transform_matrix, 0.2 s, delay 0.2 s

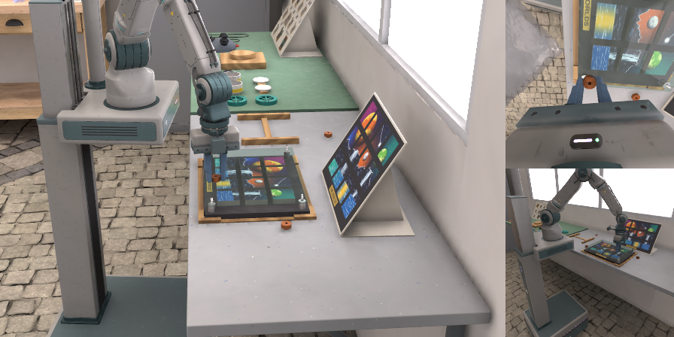R 348 -410 103, 0 0 -100, 96 29 0, 23. Base. Camera 507 -1942 822, -4 91 -41, 100 4 0
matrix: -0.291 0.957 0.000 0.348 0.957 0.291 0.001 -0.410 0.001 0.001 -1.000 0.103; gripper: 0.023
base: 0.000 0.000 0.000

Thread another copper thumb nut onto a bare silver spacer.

matrix: -0.535 0.845 0.001 0.338 0.845 0.535 -0.001 -0.435 -0.001 0.001 -1.000 0.081; gripper: 0.015
